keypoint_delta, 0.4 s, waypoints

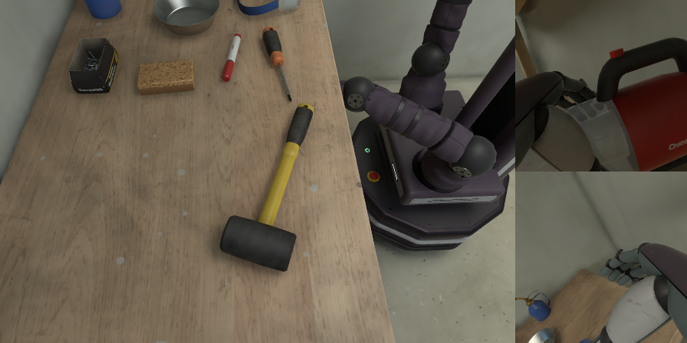R 154 256 944, -78 41 -48, -53 -2 85, 114, tips 15 -24 137, 21 109 141, 4 109 141, -13 110 136, -28 111 118. L -194 1073 632, -62 78 -11, 45 47 76, 91, tips 14 11 140, 20 -97 141, 3 -94 141, -13 -92 136, -28 -94 121. Camera 1144, -2 85 52, 100 2 0

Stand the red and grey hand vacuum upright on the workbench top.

R500500500500500500500500500 L557439504496493497498507528t502463501i500521499m501511499r501505500l500500500
